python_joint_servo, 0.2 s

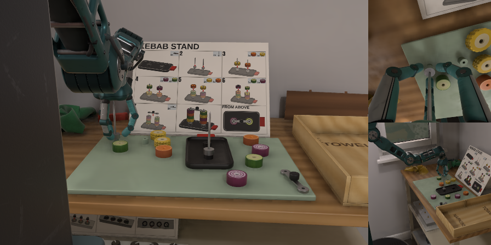R joints 1 41 60 29 -73 132, 642 42 43, 0 0 -100, -71 -71 0, 32, tips 0 -24 152, 21 12 152, -21 12 152. Torso joints 702. Camera -232 -166 331, 96 3 -28, 3 -100 0
arm.servo_j([0.016, 0.711, 1.045, 0.504, -1.270, 2.308])
arm.gripper.move(0.032)
arm.move_thumb(0.000, -0.024, 0.152)
arm.move_index(0.021, 0.012, 0.152)
arm.move_middle(-0.021, 0.012, 0.152)
torso.move(0.702)

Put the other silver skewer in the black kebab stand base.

arm.servo_j([0.016, 0.715, 1.024, 0.507, -1.255, 2.299])
arm.move_thumb(0.000, -0.024, 0.153)
arm.move_index(0.021, 0.013, 0.153)
arm.move_middle(-0.021, 0.013, 0.153)
